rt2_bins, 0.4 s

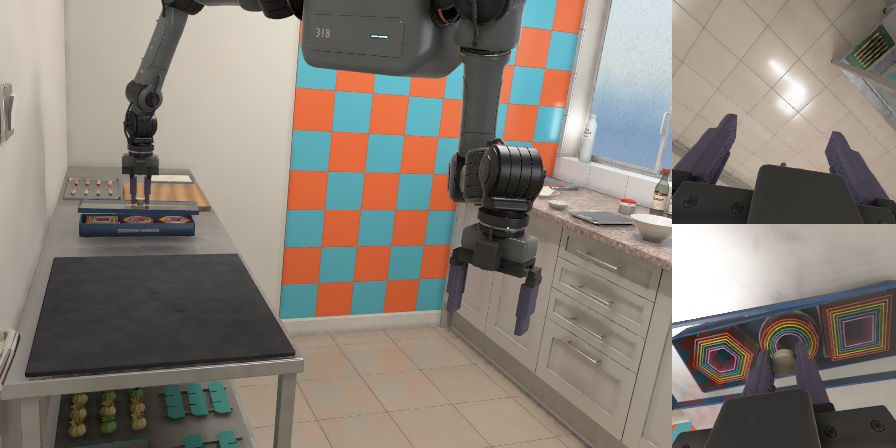R 68 -689 101, 0 0 -100, 81 -59 0, 24. L 274 420 190, 0 0 -100, 0 -100 0, 94. Base. Camera 1080 726 524, -78 -57 -26, -61 79 9

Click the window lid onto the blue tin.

0 125 118 115 127 128 137 254 128 128 128 128 128 128 0 128 128 128
